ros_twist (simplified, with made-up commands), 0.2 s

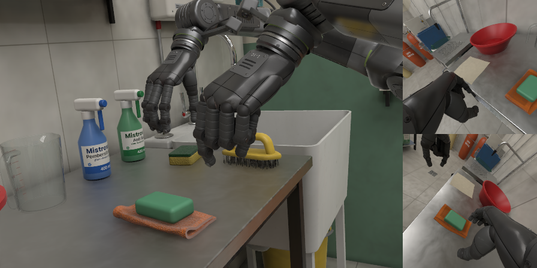R 532 -316 167, 0 0 -100, 80 60 0, 74, tips 15 2 125, 21 91 125, 4 91 126, -13 92 122, -28 93 108. L 529 -50 165, 8 -25 -97, -95 -31 0, 21, tips 15 -22 124, 15 -72 125, 7 -44 75, -10 -41 66, -22 -39 59. Camera 685 442 301, -24 -95 -21, -96 27 -10

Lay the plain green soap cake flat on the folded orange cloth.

finished: true
